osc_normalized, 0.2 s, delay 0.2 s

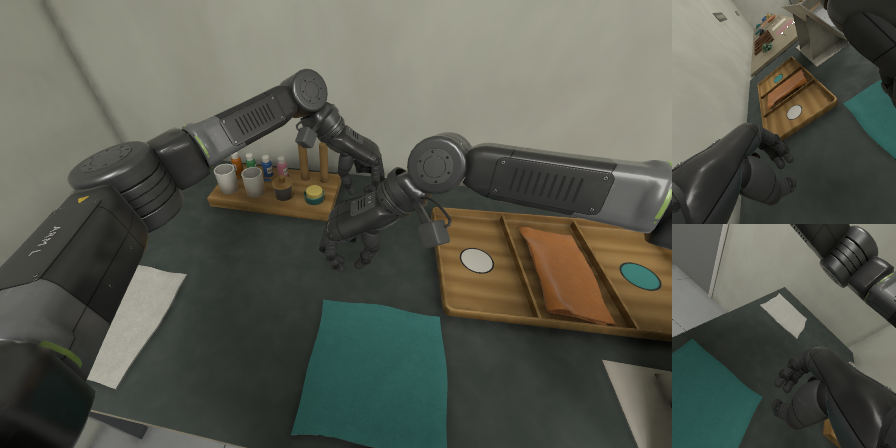R 401 80 189, 0 2 -100, -19 98 2, 16, tips 15 31 124, 23 62 125, 6 62 125, -10 40 66, -21 39 60. L 594 101 190, 0 -3 -100, -18 98 -3, 16, tips 14 -31 124, 24 -62 125, 6 -62 125, -10 -40 66, -21 -39 59. Base. Head 14 43. Camera 91 21 597, 68 18 -71, 25 -97 -1

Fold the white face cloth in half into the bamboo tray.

[0.002, 0.004, -0.001, 0.000, 0.000, 0.000, 0.66, 0.000, 0.000, 0.000, 0.000, 0.000, 0.000, 0.000, 0.000, 0.000, 0.000, 0.000, 0.000, 0.000, 0.000, 0.000, 0.003, 0.005, -0.002, 0.010, 0.005, 0.000, 0.67, 0.000, 0.000, 0.000, 0.000, 0.000, 0.000, 0.000, 0.000, 0.000, 0.000, 0.000, 0.000, 0.000, 0.000, 0.000, -0.140, 0.367, 0.013, 0.000, 0.000]
